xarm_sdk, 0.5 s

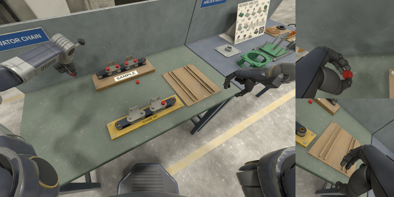R 433 -370 1043, 0 0 -100, 90 43 0, 37, tips 15 21 124, 23 72 125, 6 73 125, -10 40 66, -22 39 59. L 621 433 967, 0 -1 -100, -46 -89 1, 13, tips 15 -33 124, 24 -62 125, 6 -62 125, -10 -43 56, -22 -42 51. Base. Head 0 54. Camera 106 0 1436, 58 0 -81, 0 -100 0
right.set_servo_cartesian([432.8, -369.7, 1042.6, -180.0, 0.0, 115.6])
right.set_gripper_position(324)
right.move_thumb(14.9, 20.8, 124.0)
right.move_index(23.3, 72.3, 125.0)
right.move_middle(6.2, 72.6, 125.1)
right.move_ring(-10.0, 40.1, 65.7)
right.move_little(-21.5, 39.4, 59.3)
left.set_servo_cartesian([620.8, 432.9, 966.6, 179.7, -0.2, -27.6])
left.set_gripper_position(119)
left.move_thumb(15.2, -33.4, 124.1)
left.move_index(24.1, -61.8, 125.2)
left.move_middle(5.7, -61.8, 124.5)
left.move_ring(-10.1, -43.0, 55.6)
left.move_little(-21.9, -41.9, 50.6)
base.move(0.0, 0.0, 0.0)
head.move(0.0, 54.3)

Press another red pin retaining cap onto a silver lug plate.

right.set_servo_cartesian([432.8, -369.7, 1042.8, -180.0, 0.0, 115.6])
right.set_gripper_position(319)
right.move_thumb(14.8, 20.9, 124.0)
right.move_index(23.7, 73.0, 125.0)
right.move_middle(6.1, 72.7, 125.1)
right.move_ring(-10.1, 40.1, 65.7)
right.move_little(-21.0, 39.5, 59.5)
left.set_servo_cartesian([581.8, 341.7, 969.9, 178.6, 0.0, -49.4])
left.set_gripper_position(0)
left.move_thumb(17.2, -54.7, 116.2)
left.move_index(21.9, -52.0, 121.6)
left.move_middle(5.2, -52.8, 120.6)
left.move_ring(-10.4, -42.5, 55.9)
left.move_little(-21.4, -41.4, 51.4)
base.move(0.0, 0.1, 0.0)
